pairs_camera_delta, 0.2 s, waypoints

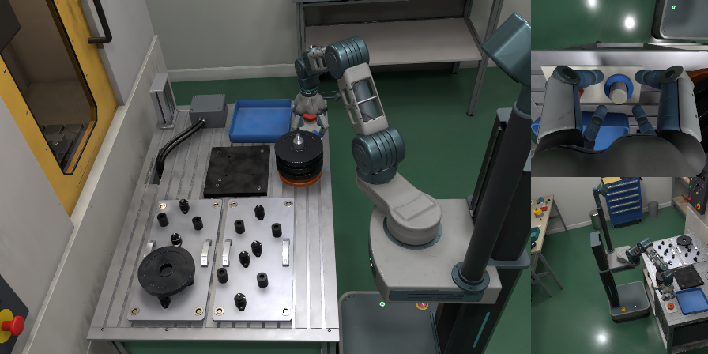R 163 -176 1809, 9 71 70, -74 52 -43, 77, tips 0 -48 158, 47 0 157, 0 47 157, -47 0 157. Base. Camera 1203, -9 -71 -70

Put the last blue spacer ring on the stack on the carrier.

position x=+0 y=+3 z=+5 grip=+1 thumb thumb_x=+0 thumb_y=+0 thumb_z=+0 index index_x=+1 index_y=+0 index_z=+0 middle middle_x=+0 middle_y=+1 middle_z=+0 ring ring_x=-1 ring_y=+0 ring_z=+0 | base forward=+0 left=+0 turn_left=+0.0
